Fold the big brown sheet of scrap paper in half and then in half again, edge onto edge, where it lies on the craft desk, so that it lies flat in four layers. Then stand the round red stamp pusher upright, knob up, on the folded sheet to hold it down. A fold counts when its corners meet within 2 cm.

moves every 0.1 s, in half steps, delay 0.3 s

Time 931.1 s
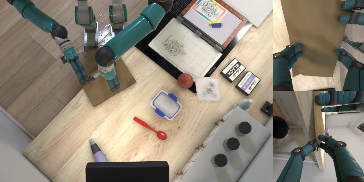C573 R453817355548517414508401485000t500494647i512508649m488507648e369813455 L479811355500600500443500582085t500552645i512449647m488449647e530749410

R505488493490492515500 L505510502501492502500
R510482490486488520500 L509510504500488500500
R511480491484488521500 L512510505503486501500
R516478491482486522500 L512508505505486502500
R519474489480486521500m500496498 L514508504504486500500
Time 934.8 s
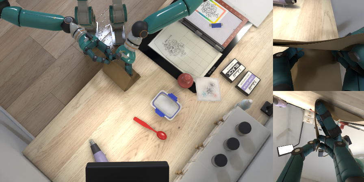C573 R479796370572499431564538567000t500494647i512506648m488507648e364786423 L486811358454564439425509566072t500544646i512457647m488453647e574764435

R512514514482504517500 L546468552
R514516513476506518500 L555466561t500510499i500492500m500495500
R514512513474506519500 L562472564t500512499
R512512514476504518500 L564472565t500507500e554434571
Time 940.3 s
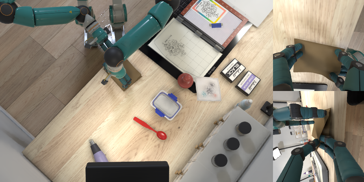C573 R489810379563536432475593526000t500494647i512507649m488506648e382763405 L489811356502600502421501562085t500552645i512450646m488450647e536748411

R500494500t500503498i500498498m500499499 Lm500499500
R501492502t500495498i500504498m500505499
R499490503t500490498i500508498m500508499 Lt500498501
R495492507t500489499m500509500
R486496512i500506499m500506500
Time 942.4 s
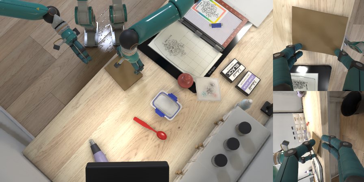C573 R457807376564536432475593526016t500483646i512516647m488516647e352752417 L502806371502600502425500567085t500552645i512450646m488450647e557743418

L501516502
hold
L500496500
L502482499i500500501
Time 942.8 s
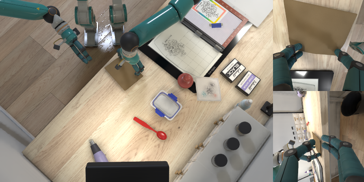C573 R457807376564536432475593526016t500483646i512516647m488516647e352752417 L503811372502600502425500567085t500552645i512450646m488450647e558747419

L499464498
R500500500 L496450498
L496436498
L499432498
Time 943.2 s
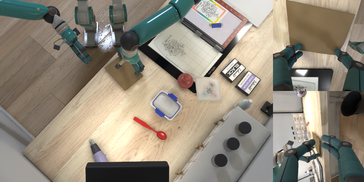C573 R457807376564536432475593526016t500483646i512516647m488516647e352752417 L503809372502600502425500567085t500551645i512449647m488450647e558746419

L500456500
L502486499
hold
hold
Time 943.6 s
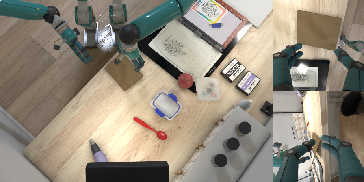C573 R457807376564536432475593526016t500483646i512516647m488516647e352752417 L502795371502600502425500567085t500551645i512449647m488450647e558740418

hold
hold
hold
hold
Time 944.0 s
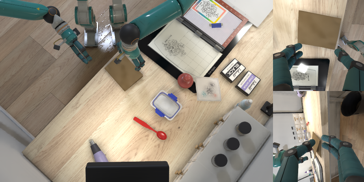C573 R457807376564536432475593526016t500483646i512516647m488516647e352752417 L502795371502600502425500567085t500551645i512449647m488450647e558739418

hold
L535478489t500497501i500503500m500503500
L571458478t500488500i500511500m500512500
L587460476498498501500i500511500m500512500
L591472474i500511500m500511500
L594482472t500496500i500505500m500505500
L594490472498498501500t500496500i500504500m500503500
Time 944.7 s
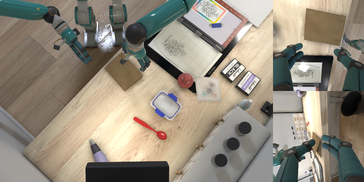C573 R457807376564536432475593526016t500483646i512516647m488516647e352752417 L510790369502600502425500567077t500547646i512453647m488453647e561736421

L594494472i500503500m500503500
L596494471t500489499i500509499m500509499
L596494471498498501500t500497500i500503500m500503500
L596494471t500502500i500499500m500498500
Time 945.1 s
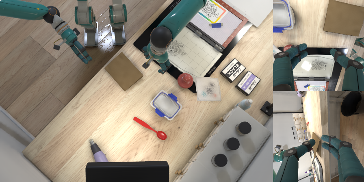C573 R457807376564536432475593526016t500483646i512516647m488516647e352752417 L531786363501600501424500566059t500539645i512463647m488463647e569734426

L597492473
L589492475
L553496484
L516500496497500499500
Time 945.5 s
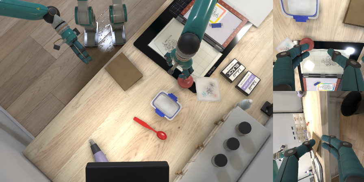C573 R457807376564536432475593526016t500483646i512516647m488516647e352752417 L552784357500600501424499565049t500534645i512467647m488467646e571734428

L500500500
hold
hold
hold
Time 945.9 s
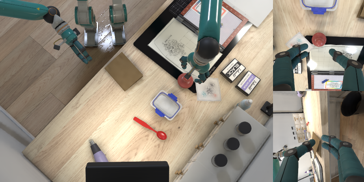C573 R457807376564536432475593526016t500483646i512516647m488516647e352752417 L565783353500600500424500565055t500537645i512465647m488465646e570734427

L499500498
L499500498
hold
hold
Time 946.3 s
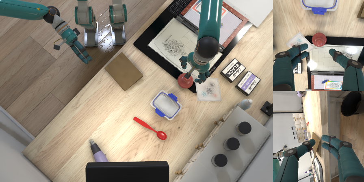C573 R457807376564536432475593526016t500483646i512516647m488516647e352752417 L565783353500600500424500565055t500537645i512465647m488465646e570734427

L498530501
L497560502
L497566502
L497558502
L497548502
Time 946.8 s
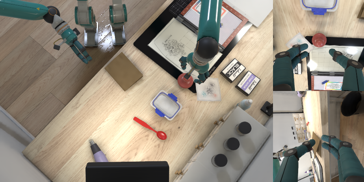C573 R457807376564536432475593526016t500483646i512516647m488516647e352752417 L564786353500600499424500565055t500537645i512465647m488465646e570735427

L501540502
L502522499
L500508500
hold
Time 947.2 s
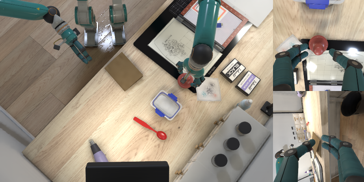C573 R457807376564536432475593526016t500483646i512516647m488516647e352752417 L564799353500600500424500565055t500537645i512465647m488465646e571741428

hold
hold
hold
L503498501
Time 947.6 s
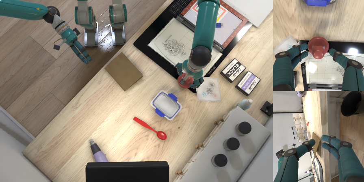C573 R457807376564536432475593526016t500483646i512516647m488516647e352752417 L564802353500600500424500565055t500537645i512465647m488465646e571742428

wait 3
Lt500495500i500505500m500505500
hold
Li500505500m500505500
Lt500496500i500505500m500505500
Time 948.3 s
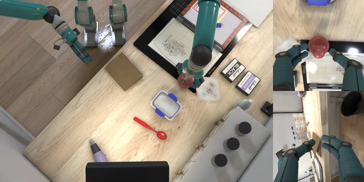C573 R457807376564536432475593526016t500483646i512516647m488516647e352752417 L564802354500600500424500565055t500537645i512465647m488465646e572742428

Lt500496500i500505500m500505500
Lt500496500i500505500m500505500
Lt500496500i500505500m500505500
Lt500496500i500505500m500505500
